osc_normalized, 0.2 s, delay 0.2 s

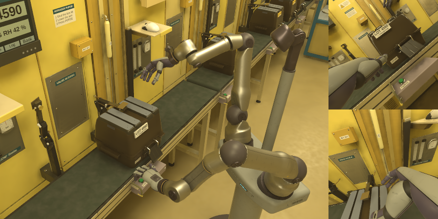R 431 -436 1156, 66 28 -70, 22 -96 -18, 79, tips 17 4 137, 27 99 138, 5 99 138, -16 99 134. L 574 -91 805, 20 -45 -87, -35 80 -49, 0, tips 71 -105 88, 27 -98 126, 5 -102 133, -16 -96 127. Camera 917 872 1940, -33 -75 -57, -92 39 2

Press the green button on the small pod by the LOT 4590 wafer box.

[0.000, 0.000, 0.000, 0.000, 0.000, 0.000, -0.49, 0.000, 0.000, 0.000, 0.000, 0.000, 0.000, 0.000, 0.000, 0.000, 0.000, 0.000, 0.000, 0.040, 0.037, 0.018, 0.000, 0.000, 0.000, 0.99, 0.000, 0.000, 0.000, 0.000, 0.000, 0.000, 0.000, 0.000, 0.000, 0.000, 0.000, 0.000]
